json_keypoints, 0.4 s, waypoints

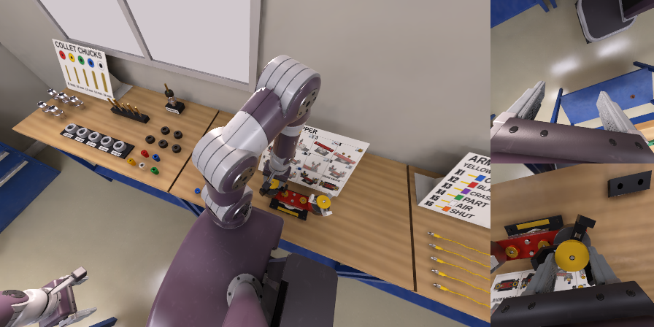R -38 -390 168, 0 0 -100, 100 -1 0, 54. L 397 195 182, 0 0 -100, -84 54 0, 89. Base. Head -69 61. Camera -36 -62 866, 17 -46 -87, -93 -36 0
{"right": {"points": [-38.2, -390.6, 288.1, -75.0, -390.1, 168.0, -0.7, -390.6, 168.2]}, "left": {"points": [396.9, 195.2, 302.2, 351.0, 224.6, 182.2, 443.2, 165.9, 182.3]}, "base": [0.0, 0.0, 0.000], "head": [-1.207, 1.058]}

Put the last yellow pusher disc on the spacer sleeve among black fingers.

{"right": {"points": [-38.4, -390.2, 277.3, -70.4, -389.7, 157.2, -5.8, -390.2, 157.3]}, "left": {"points": [396.9, 195.1, 302.2, 351.0, 224.5, 182.2, 443.2, 165.8, 182.3]}, "base": [0.2, 0.0, 0.000]}
